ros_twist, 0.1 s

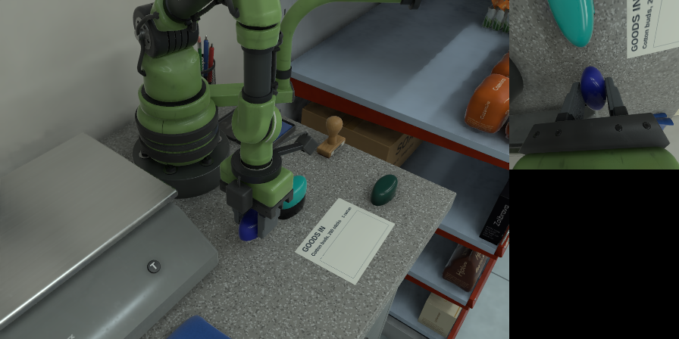R 197 115 54, 0 0 -100, 71 70 0, 35. Camera 675 56 578, -74 9 -66, 11 99 0

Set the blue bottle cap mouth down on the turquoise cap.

twist: {linear: {x: -0.127, y: 0.126, z: 0.059}, angular: {x: 0.00, y: 0.00, z: 0.00}}
gripper: {position: 0.027}
